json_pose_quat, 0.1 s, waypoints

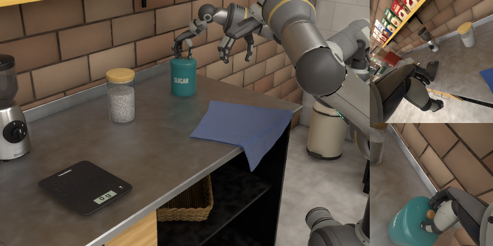R 682 -591 554, 0 0 -100, 91 -41 0, 37, tips 12 14 104, 18 63 105, 3 63 105, -10 57 103, -24 58 92. L 577 -9 734, 0 0 -100, -100 0 0, 46, tips 12 -10 105, 18 -69 105, 3 -69 105, -10 -69 102, -23 -72 92. Camera 794 1092 1093, -6 -89 -45, -100 7 1
{"right": {"position": [0.682, -0.591, 0.554], "rotation": [0.001, -0.840, -0.543, 0.002], "gripper": 0.037, "thumb": [0.012, 0.014, 0.104], "index": [0.018, 0.063, 0.105], "middle": [0.003, 0.063, 0.105], "ring": [-0.010, 0.057, 0.103], "little": [-0.024, 0.058, 0.092]}, "left": {"position": [0.577, -0.009, 0.734], "rotation": [0.001, 0.707, -0.707, 0.000], "gripper": 0.046, "thumb": [0.012, -0.010, 0.105], "index": [0.018, -0.069, 0.105], "middle": [0.003, -0.069, 0.105], "ring": [-0.010, -0.069, 0.102], "little": [-0.023, -0.072, 0.092]}}

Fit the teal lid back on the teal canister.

{"right": {"position": [0.683, -0.591, 0.558], "rotation": [-0.001, -0.837, -0.548, -0.001], "gripper": 0.047, "thumb": [0.012, 0.011, 0.104], "index": [0.017, 0.069, 0.105], "middle": [0.004, 0.068, 0.105], "ring": [-0.010, 0.066, 0.103], "little": [-0.023, 0.068, 0.092]}, "left": {"position": [0.577, -0.011, 0.732], "gripper": 0.024, "thumb": [0.013, -0.030, 0.102], "index": [0.018, -0.059, 0.104], "middle": [0.003, -0.064, 0.104], "ring": [-0.010, -0.068, 0.102], "little": [-0.023, -0.069, 0.092]}}
